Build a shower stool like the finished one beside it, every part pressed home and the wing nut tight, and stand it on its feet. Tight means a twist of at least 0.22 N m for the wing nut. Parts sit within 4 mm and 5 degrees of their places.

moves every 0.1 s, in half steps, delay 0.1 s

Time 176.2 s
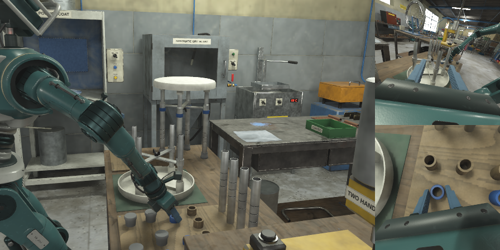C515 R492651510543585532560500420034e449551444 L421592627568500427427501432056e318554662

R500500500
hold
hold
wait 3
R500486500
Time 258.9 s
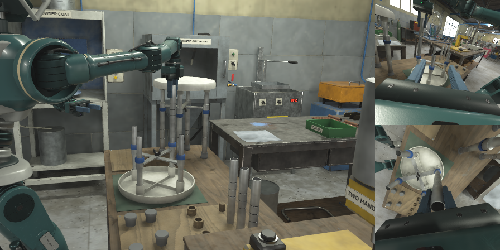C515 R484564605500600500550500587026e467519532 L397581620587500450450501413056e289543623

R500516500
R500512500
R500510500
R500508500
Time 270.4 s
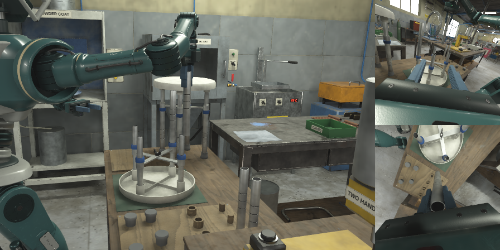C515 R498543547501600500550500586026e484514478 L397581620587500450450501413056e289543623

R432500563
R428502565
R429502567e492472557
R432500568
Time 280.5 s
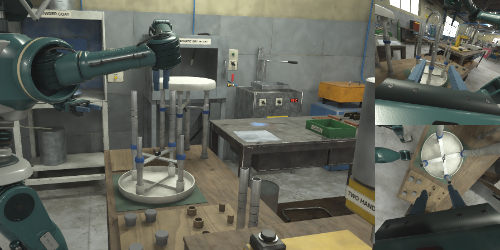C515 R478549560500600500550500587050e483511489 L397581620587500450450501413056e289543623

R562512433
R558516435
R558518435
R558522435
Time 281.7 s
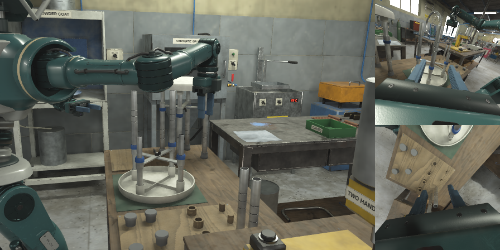C515 R517565519500600500550500587050e479522455 L397581620587500450450501413056e289543623

R559536437
R558536435
R559536437
R560534439
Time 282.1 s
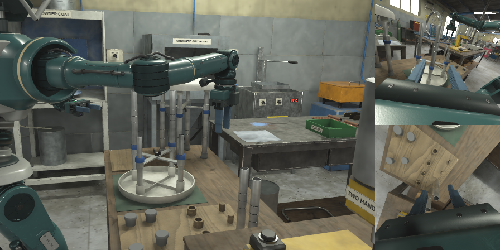C515 R530573505500600500550500587050e478524452 L397581620587500450450501413056e289543623

R555538441
R548542450
R538550460
R528560467e504502507 Le501500502
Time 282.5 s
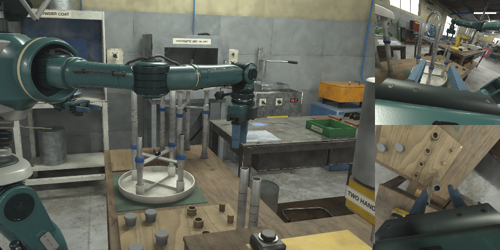C515 R541581493500600500550500587050e478526452 L397581620587500450450501413056e289543623

R517574477
R509582486
R501584493
R501574497
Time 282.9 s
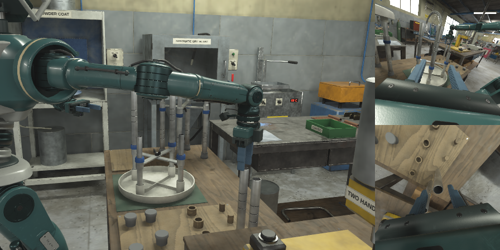C515 R544598489500600500550500587050e479528454 L397581620587500450450501413056e289543624

R501556502
R501540502
R501524502
R501510502
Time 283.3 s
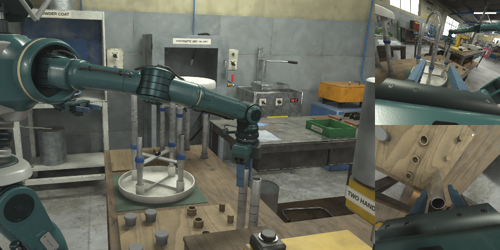C515 R545609489500600500550500587050e480531457 L397581620587500450450501413056e289543624

hold
R500500500
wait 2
R499500503500500500460
R498500505500500500460
R498500505500500500460
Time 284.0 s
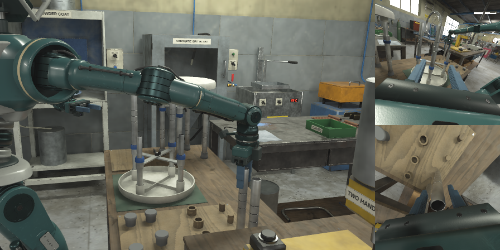C515 R545610489500600500550500587050e480531458 L397581620587500450450501413056e289543624

R499500503500500500460
hold
hold
hold
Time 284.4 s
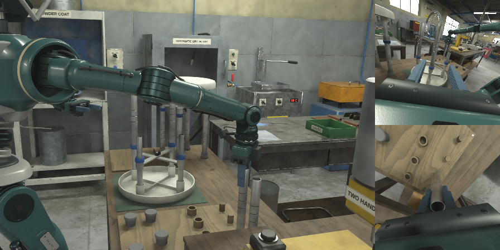C515 R544610490500600500550500587026e480531458 L397581620587500450450501413056e289543624

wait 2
R500486500
R500472500
R501454497
R501440497
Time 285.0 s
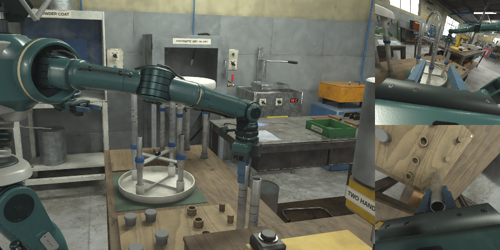C515 R544606490500600500550500587026e480531457 L397581620587500450450501413056e289543624

R500424500
R499414503
R499408503
R499408503
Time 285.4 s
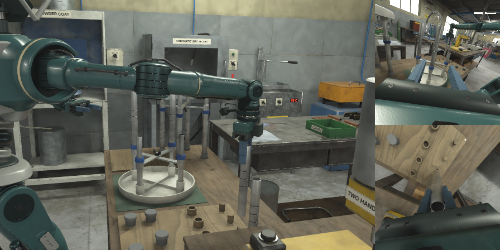C515 R544589490500600500550500587026e479527454 L397581620587500450450501413056e289543624

R498408501
R497410499
R495414503
R493418508
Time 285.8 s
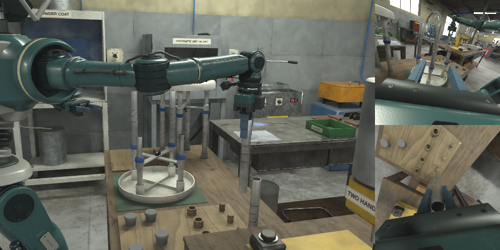C515 R544569490500600500550500587026e479524453 L397581620587500450450501413056e289543624

R491422514
R488428520e503474514
R484440529
R479448538
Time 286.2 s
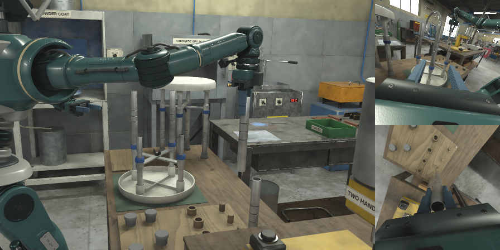C515 R542553493500600500550500587026e479520456 L397581620587500450450501413056e289543624

R475460543
R470466550
R464474555
R459482564
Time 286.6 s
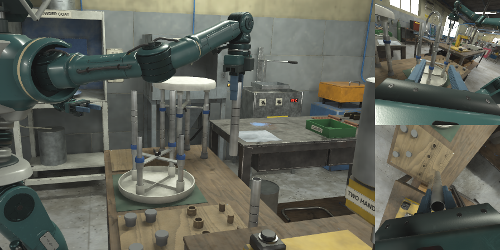C515 R536545503500600500550500587026e480517459 L397581620587500450450501413056e289543624

R454490572
R453496577
R451498578
R451500578
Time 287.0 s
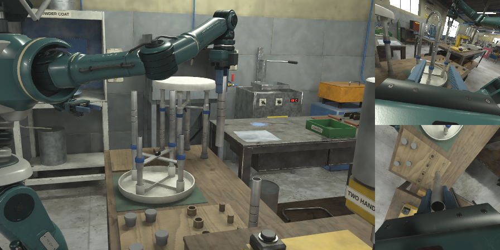C515 R526543519500600500550500587026e481516463 L397581620587500450450501413056e289543624

R451502578
R451500578e505488536
R448500577
R447500576
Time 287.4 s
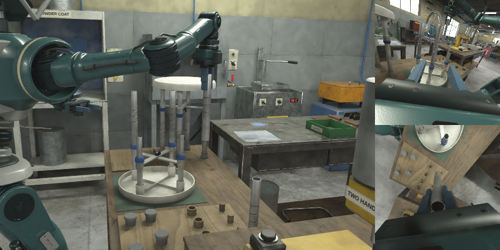C515 R515543535500600500550500587026e483514471 L397581620587500450450501413056e289543624

R450500576
R453498577
R451496578
R452498575e494484557
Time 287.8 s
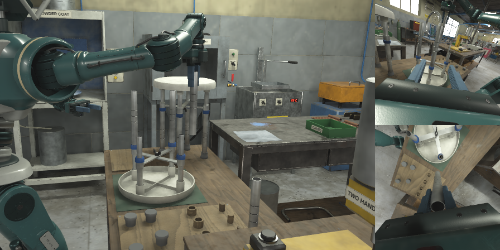C515 R504543552500600500550500587026e484512482 L397581620587500450450501413056e289543624

R458502565
R467504549
R479512529
R492520511
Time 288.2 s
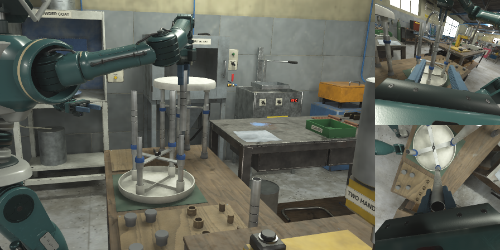C515 R496544564500600500550500587026e482510493 L397581620587500450450501413056e289543624

hold
R500504500
hold
hold
hold
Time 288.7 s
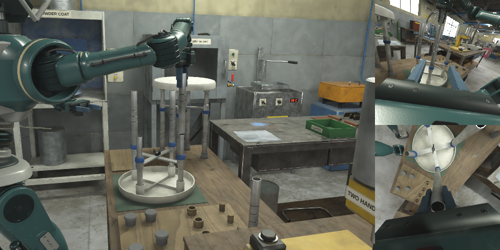C515 R495546565500600500550500587026e483511493 L397581620587500450450501413056e289543624

R498500501
R499502503
R499506503
R501510502
R500512500
R500510500
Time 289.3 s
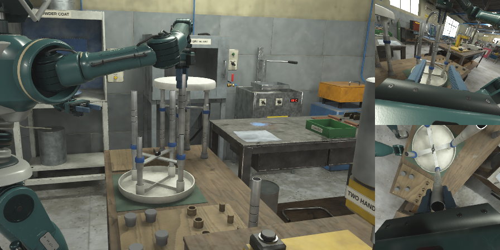C515 R495547566500600500550500587026e483511494 L397581620587500450450501413056e289543624

R500508500
R500506500
R500506500
R500506500
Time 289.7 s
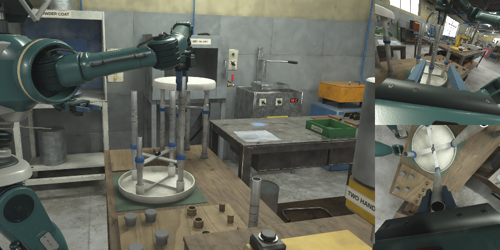C515 R495549566500600500550500587026e483512493 L397581620587500450450501413056e289543624

R500506500
R500506500
hold
hold
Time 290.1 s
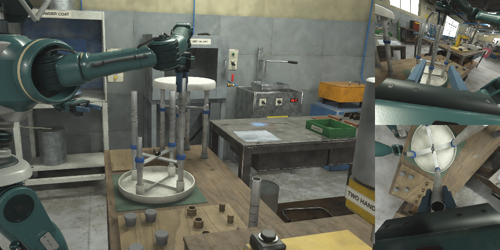C515 R495551566500600500550500587026e483513493 L397581620587500450450501413056e289543624

hold
R497506499
R498512501
R500514500
R500514500
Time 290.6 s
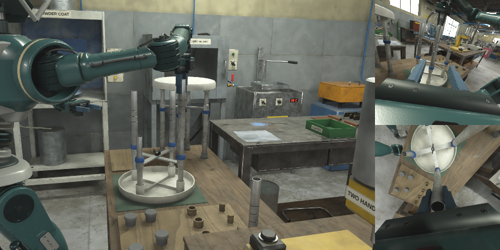C515 R495552566500600500550500587026e483513493 L397581620587500450450501413056e289543624

R500518500
R500522500
R502526499
R502528499
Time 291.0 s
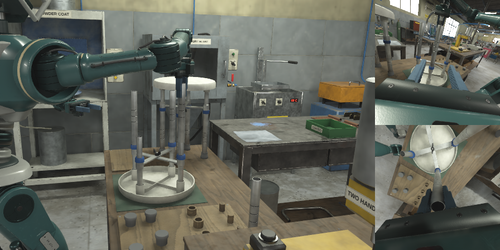C515 R495556566500600500550500587026e483515492 L397581620587500450450501413056e289543624

R500526500
R500526500
R500526500
R500524500
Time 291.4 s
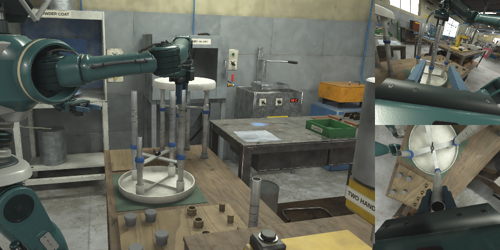C515 R495562566500600500550500587026e484517492 L397581620587500450450501413056e289543624

R500520500
R500516500
R500512500
R500510500
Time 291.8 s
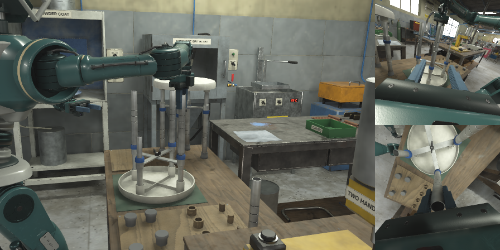C515 R495567566500600500550500587026e484519491 L397581620587500450450501413056e289543624

R500508500
R500508500
R500510500
R500512500
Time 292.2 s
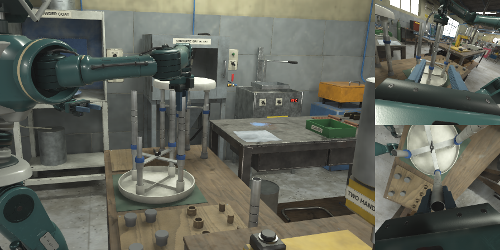C515 R495568566500600500550500587026e484520491 L397581620587500450450501413056e289543624

R500514500
R500516500
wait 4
R499508498
R499504498
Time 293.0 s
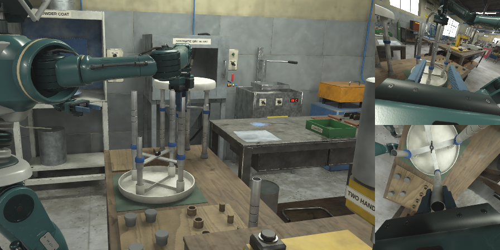C515 R495569566500600500550500587026e484520491 L397581620587500450450501413056e289543624

R499498498
R499494498
R500490500
R500488500
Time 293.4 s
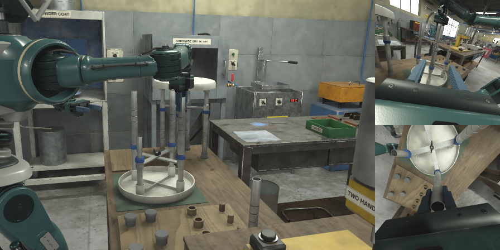C515 R495569566500600500550500587026e484520491 L397581620587500450450501413056e289543624

hold
hold
hold
R499494498
R499496498
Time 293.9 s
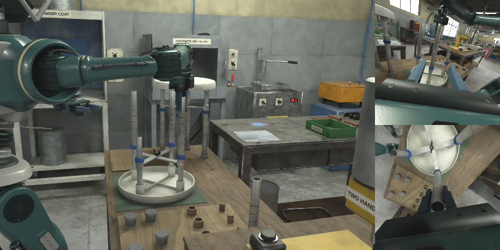C515 R495568566500600500550500587026e484520491 L397581620587500450450501413056e289543624

R499496498
hold
hold
R497496499500500500524
hold
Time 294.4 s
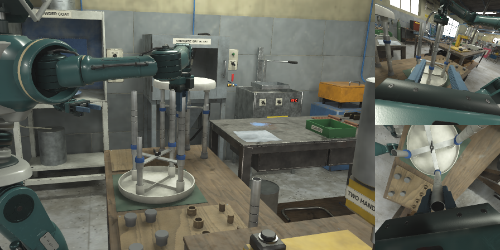C515 R495569566500600500550500587027e484520491 L397581620587500450450501413056e289543624

R499500498
hold
hold
hold
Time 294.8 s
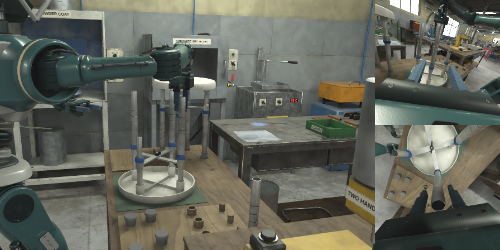C515 R495568566500600500550500587050e484520491 L397581620587500450450501413056e289543624

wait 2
R500494500
R500482500
R499464498
R499446498
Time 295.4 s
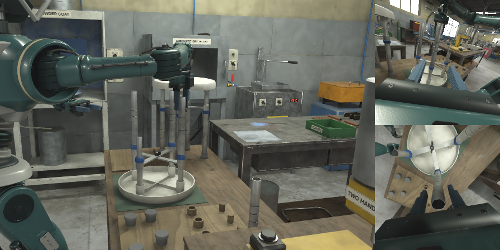C515 R495567565500600500550500587050e484519491 L397581620587500450450501413056e289543624

R501432497e496468505
R503422494
R515434476
R530464450
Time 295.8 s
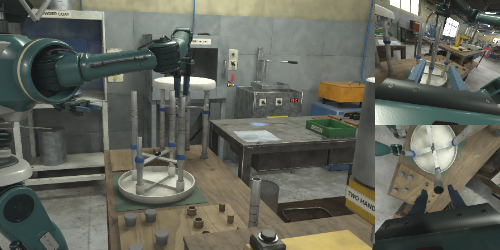C515 R495553565500600500550500587050e483513492 L397581620587500450450501413056e289543624

R543488427
R545500418
R544502416
R546504417
